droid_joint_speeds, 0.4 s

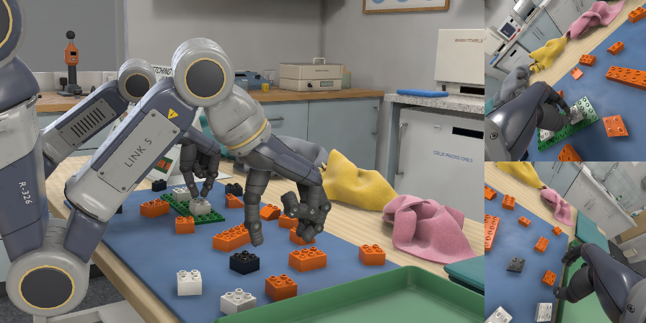R joints -14 20 35 124 -3 -104 -16, 431 -279 98, 0 0 -100, 99 -14 0, 52, tips 15 13 124, 24 80 125, 6 80 125, -10 40 66, -21 40 60. L joints -7 22 -17 107 -6 -93 19, 487 73 60, 0 0 -100, -100 7 0, 0, tips 15 -37 124, 16 -54 125, 7 -43 74, -10 -40 66, -21 -39 59. Torso joints 534. Base. Camera 44 -829 338, 50 84 -22, 86 -51 2

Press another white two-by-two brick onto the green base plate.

[0.00, 0.00, 0.00, 0.00, 0.00, 0.00, 0.00, 0.45, 0.000, 0.000, 0.000, 0.000, 0.000, 0.000, 0.000, 0.000, 0.000, 0.000, 0.000, 0.000, 0.000, 0.000, 0.000, 0.00, -0.02, 0.00, -0.02, -0.01, 0.04, 0.00, 1.00, 0.000, 0.000, 0.000, 0.000, -0.004, 0.001, 0.000, 0.000, 0.000, -0.003, 0.000, 0.000, 0.000, 0.000, 0.003, 0.000, 0.000, 0.000, 0.000]
